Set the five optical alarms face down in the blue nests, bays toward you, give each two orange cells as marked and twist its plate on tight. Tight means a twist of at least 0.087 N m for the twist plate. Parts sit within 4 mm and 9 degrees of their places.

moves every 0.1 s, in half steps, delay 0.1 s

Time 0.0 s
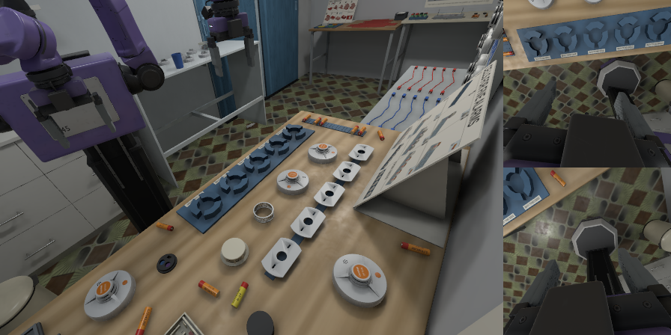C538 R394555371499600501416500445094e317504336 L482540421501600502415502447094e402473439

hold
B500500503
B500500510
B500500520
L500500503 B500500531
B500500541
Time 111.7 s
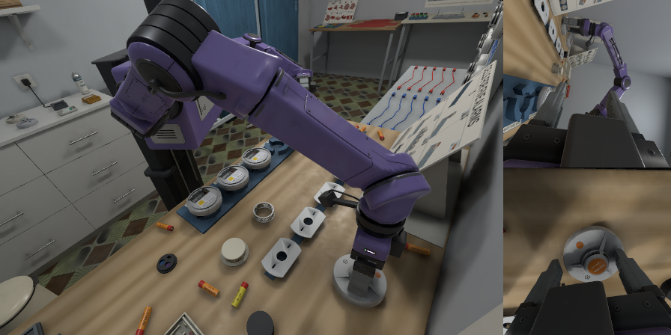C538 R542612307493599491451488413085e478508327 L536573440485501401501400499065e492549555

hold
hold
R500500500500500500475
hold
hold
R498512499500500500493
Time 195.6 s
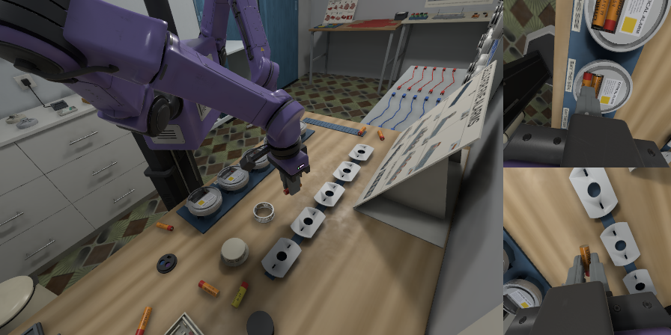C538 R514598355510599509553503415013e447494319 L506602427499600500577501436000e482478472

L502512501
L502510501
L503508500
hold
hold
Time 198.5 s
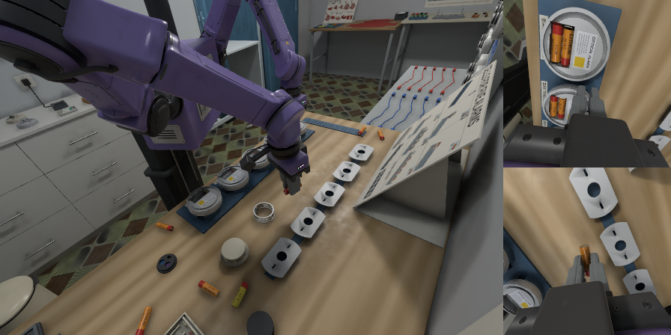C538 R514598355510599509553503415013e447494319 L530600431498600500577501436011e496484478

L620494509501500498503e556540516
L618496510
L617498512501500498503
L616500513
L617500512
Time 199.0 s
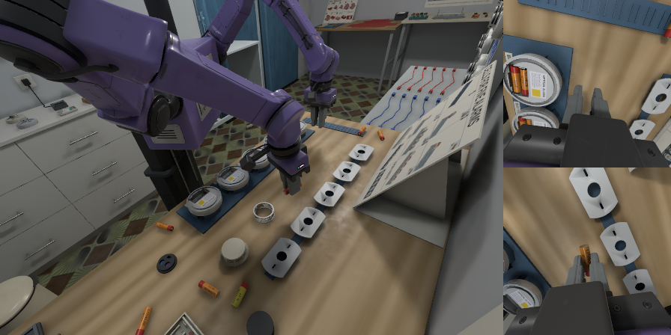C538 R514598355510599509553503415013e447494319 L552599433498600500577502436017e505491481

L615502511
L610504511498500499504
L598512510e544566499
L588520510e541568499
L577532509
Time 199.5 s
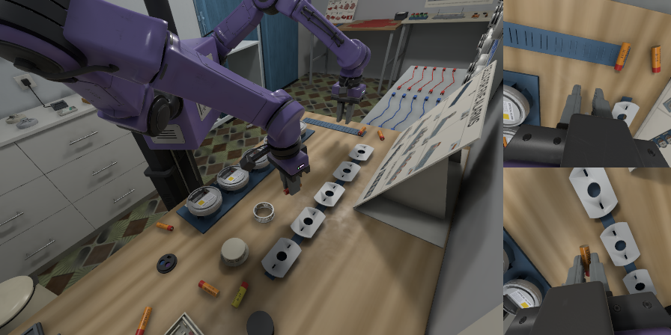C538 R514598355510599509553503415013e447494320 L575600436498600500577502436021e515503480

L568538507
L556540503
L547536501
L533526500
L523518500
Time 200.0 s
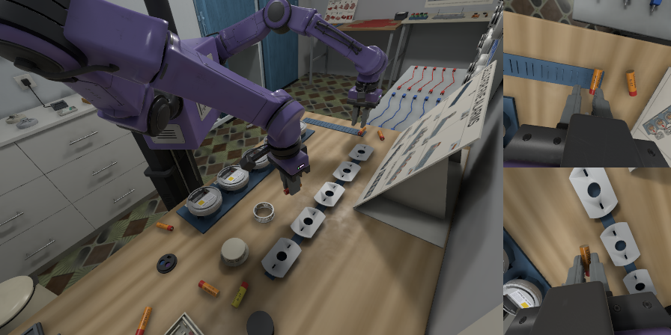C538 R514598355510599509553503415013e447494320 L590607438498600500577502436021e522520478

hold
L506504499
hold
hold
hold
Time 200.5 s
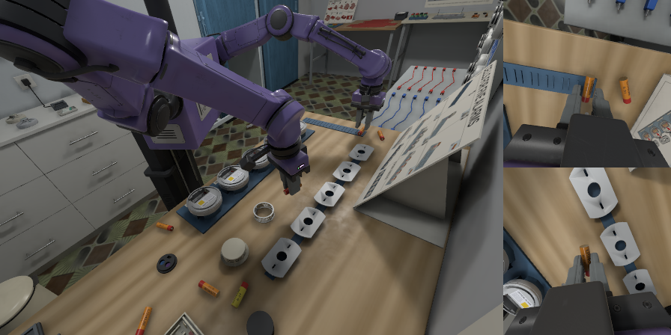C538 R514598355510599509553503415013e447494319 L592609438498600500577501436021e523522477

L500504500
L500508500
L500514500
L502518501
L502518501
L500518500
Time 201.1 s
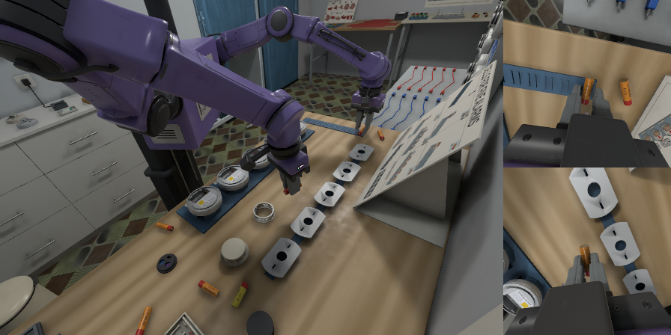C538 R514598355510599509553503415013e447494319 L592611438498600500577501436021e523523477

L500514500
L500510500
hold
hold
L500502500
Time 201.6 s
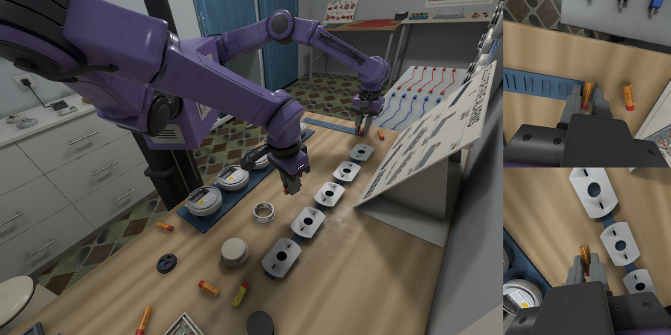C538 R514598355510599509553503415013e447494319 L592614438498600500577501436021e524525477

hold
hold
L500502500500500500486
hold
L500502500
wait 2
L500500500500500500514
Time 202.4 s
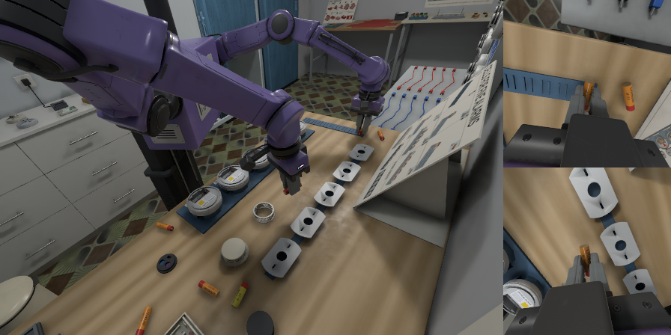C538 R514598355510599509553503415013e447494319 L592614438498600500577501436013e524525477

hold
L500500500500500500489
hold
hold
L500500500500500500493
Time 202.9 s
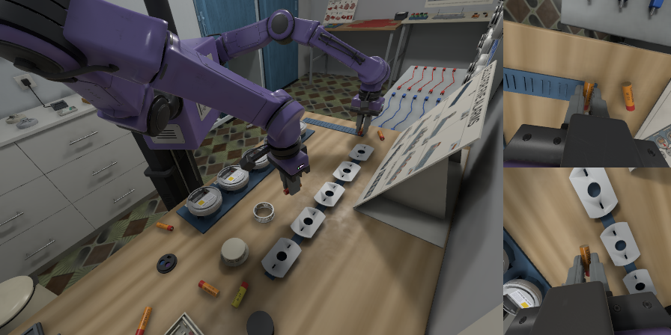C538 R514598355510599509553503415013e447494319 L592614438498600500577501436014e524525476

hold
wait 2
L502496501
L502492501
L503484500
L500476500
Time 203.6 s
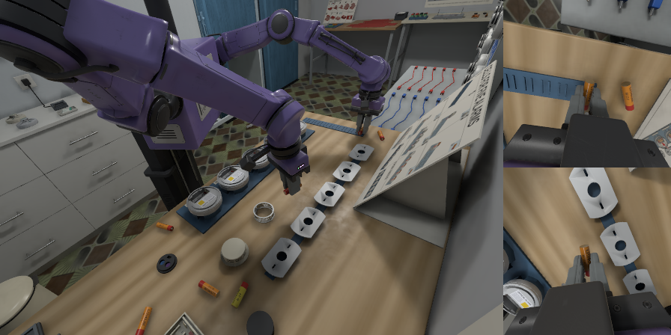C538 R514598355510599509553503415013e447494319 L592613438498600500577501436013e524525476

L494470501500506500500
L489470501500512500500
L478472506500522500500
L473476509500530500500
L465482513500538500500
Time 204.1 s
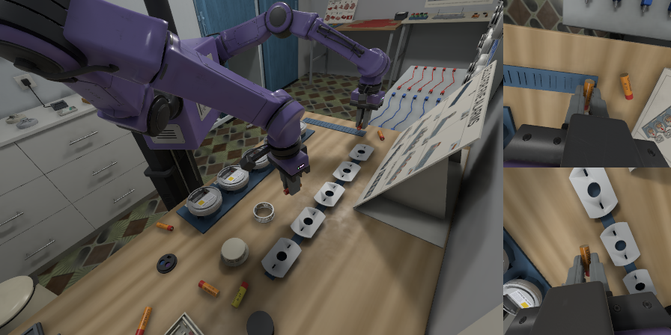C538 R514598355510599509553503415013e447494319 L590607438499600500570501428013e522518479

L462484514502542501500
L457486513500544503500
L456484514500546503500
L456484514499546502500
L457484517500546500500
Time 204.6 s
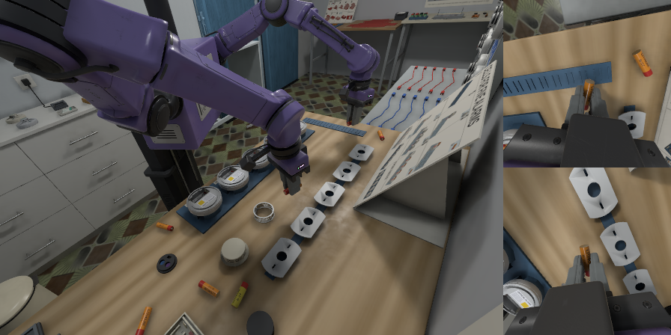C538 R514598355510599509553503415013e447494319 L581604440498600501544501410013e519510485

L455484516500546500500e487470540
L455486516500546500500e488472541
L455486516502546501500e488476541
L458484515502546501500
L458484515502546501500
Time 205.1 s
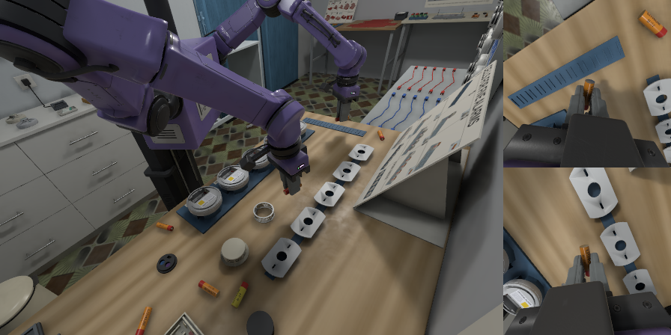C538 R514598355510599509553503415013e447494319 L572601443499600501516501401013e517504492

L459482514500546500500
L459482511499546502500
L460484512499544502500
L462488514502542501500
L466492512502538501500
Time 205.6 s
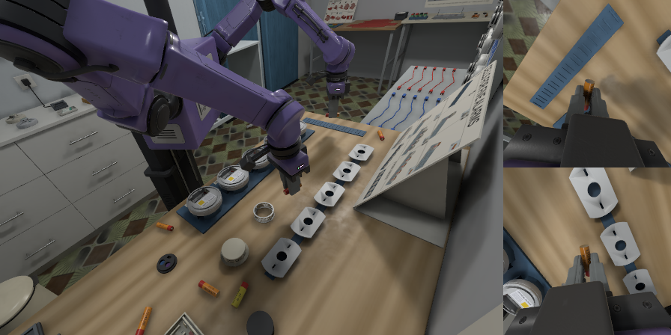C538 R514598355510599509553503415013e447494319 L563598446499600501483501401013e514500499

L474494508500530500500
L484496505500520500500
L492498504
hold
hold
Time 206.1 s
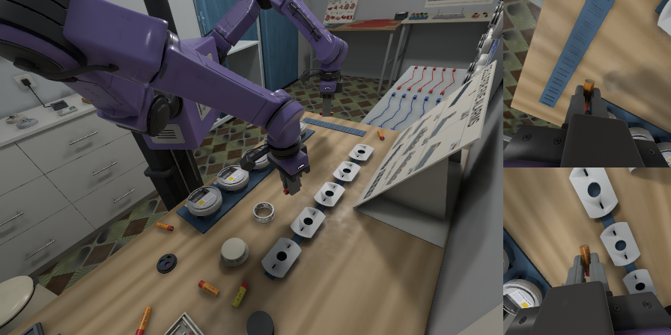C538 R514598355510599509553503415013e447494319 L558597447500600502466501406013e512498503

hold
B499500497
B495500487
B489500472
L497498498 B483501456
R492498497 L494496495 B478501442
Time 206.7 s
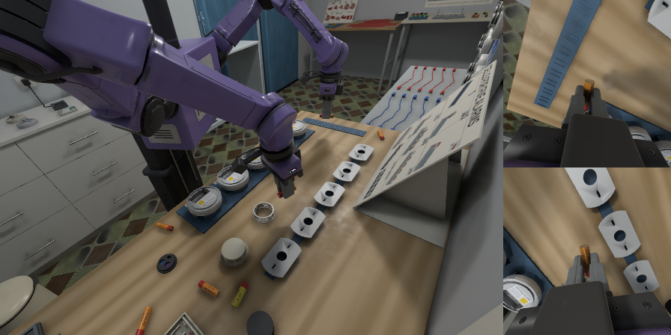C538 R508598352510599509549503413013e441494319 L556597442499600502462501408013e512498501

L494496495500502500500 B474502432
L497498498 B472502426
B470502422
B470502422
B470502424
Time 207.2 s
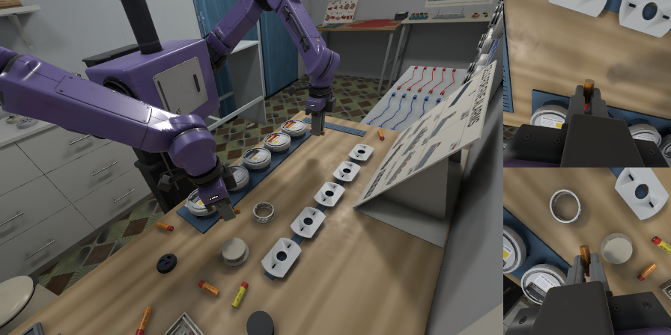C538 R471598338512599506526503403013e401494323 L540597413500600502439501420013e513498482

B473502430
B476502439
B481501450
B486501465
R504500501 B492501480
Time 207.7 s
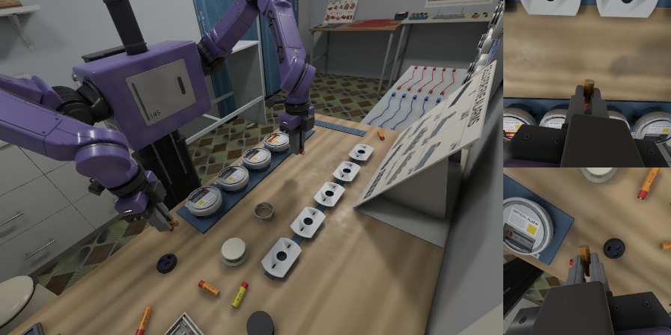C538 R436598334513599503504503400013e363494336 L520597392500600502423502436013e509498464

L504502501
R506500499 L505502504500498500500
hold
hold
R499500502
